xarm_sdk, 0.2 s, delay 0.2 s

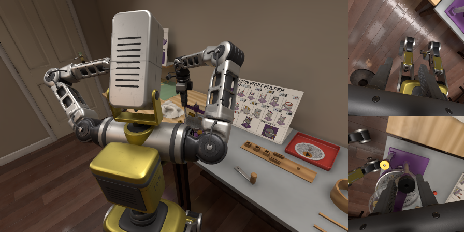R 448 -26 262, 0 0 -100, 100 0 0, 37. L 246 174 323, 0 0 -100, -4 -100 0, 48. Base. Camera -339 -269 704, 78 31 -54, 31 -95 -10
right.set_servo_cartesian([448.2, -26.2, 261.9, 179.8, 0.0, 90.3])
right.set_gripper_position(286)
left.set_servo_cartesian([245.9, 174.0, 323.1, 179.9, -0.1, -2.4])
left.set_gripper_position(371)
base.move(0.0, 0.0, 0.0)

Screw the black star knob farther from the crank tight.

right.set_servo_cartesian([448.4, -26.2, 262.6, 179.9, 0.0, 141.2])
left.set_servo_cartesian([246.0, 173.8, 322.9, 179.9, 0.0, -2.4])
